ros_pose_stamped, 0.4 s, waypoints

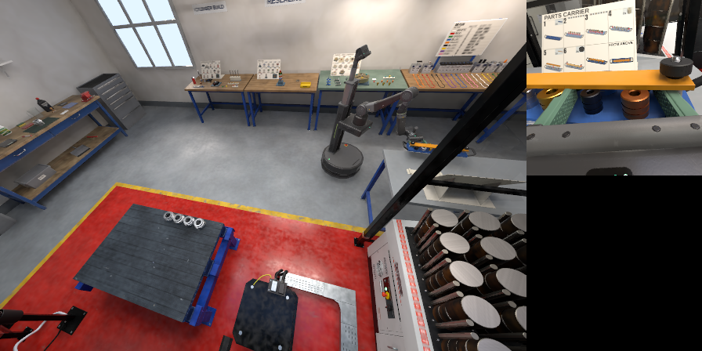R 699 -148 116, 72 -70 1, -70 -72 -4, 99. Base. Camera 797 -1905 1317, -54 34 -77, 64 76 -11
pose: {position: {x: 0.6993, y: -0.1475, z: 0.1159}, orientation: {x: 0.646, y: -0.277, z: 0.664, w: 0.255}}
gripper: {position: 0.0991}
base: {forward: 0.0000, left: 0.0000, turn_left: 0.000}

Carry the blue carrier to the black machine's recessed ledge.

pose: {position: {x: 0.7384, y: -0.1236, z: 0.1681}, orientation: {x: 0.607, y: -0.293, z: 0.712, w: 0.198}}
gripper: {position: 0.1100}
base: {forward: -0.0002, left: -0.0002, turn_left: 0.000}
